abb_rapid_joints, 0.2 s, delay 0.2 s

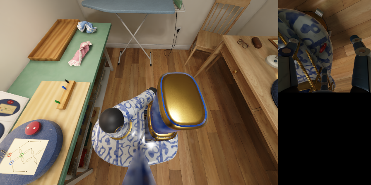R joints 140 112 24 103 -146 42 152, 36 -215 292, 0 -1 -100, -85 -52 0, 142, tips 0 -81 147, 70 41 147, -70 40 147. Torso joints 400. Base. Head -92 63. Camera -62 88 1404, -1 -45 -89, -100 3 0
MoveAbsJ [140.0,112.0,24.3,102.7,-145.8,42.3,152.0], vmax, fine, tool0;
g_MoveTo 142.1;
Set_thumb [0.0,-81.4,146.9];
Set_index [70.3,40.6,146.9];
Set_middle [-70.3,40.4,146.9];
Set_torso [400.0];
Set_base [0.0,0.0,0.0];
Set_head [-91.7,63.0];

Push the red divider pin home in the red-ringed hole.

g_MoveTo 132.2;
Set_thumb [0.0,-71.1,146.4];
Set_index [63.2,36.8,146.7];
Set_middle [-63.7,37.1,146.8];
Set_base [0.1,0.0,0.0];
